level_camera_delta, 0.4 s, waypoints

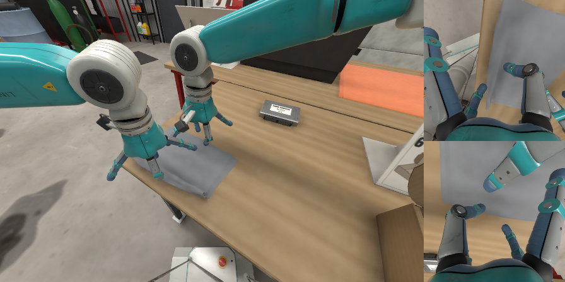R -29 295 288, 0 100 -1, -42 1 91, 45, tips 0 -29 123, 96 0 109, 0 29 123, -94 0 111. L -133 294 188, 0 100 0, -43 0 90, 45, tips 0 30 123, 96 0 108, 0 -29 123, -96 0 108. Base. Head 0 48. Camera 1149, 0 74 67, 100 0 0

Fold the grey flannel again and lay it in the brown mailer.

R490526513501475500501t500500500i500500500m500500500r497500498 L519526501500476500501t500500500i500500500m500500500r500500500 B500500500
